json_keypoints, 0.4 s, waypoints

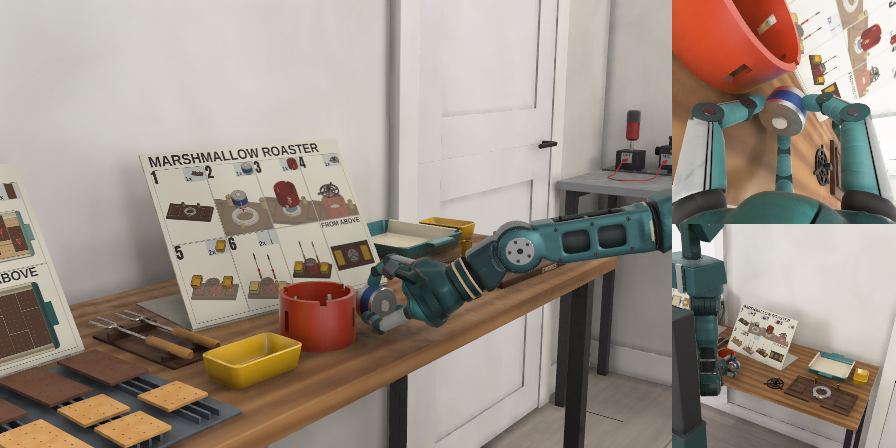R 460 198 48, 94 -3 -35, 14 -87 46, 49, tips 0 -33 152, 28 16 152, -29 17 152. Base. Camera -350 1051 408, 72 -67 -20, -68 -73 0
{"arm": {"points": [347.8, 201.4, 89.6, 455.2, 227.9, 31.6, 465.2, 167.5, 63.6], "thumb": [0.0, -32.7, 151.6], "index": [27.5, 15.9, 151.6], "middle": [-29.5, 17.0, 152.0]}, "base": [0.0, 0.0, 0.000]}

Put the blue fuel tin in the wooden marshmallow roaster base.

{"arm": {"points": [336.9, 176.8, 161.6, 428.3, 197.7, 82.0, 433.3, 144.9, 92.3], "thumb": [0.0, -17.1, 145.7], "index": [7.5, 5.0, 142.5], "middle": [-8.3, 5.5, 142.6]}}
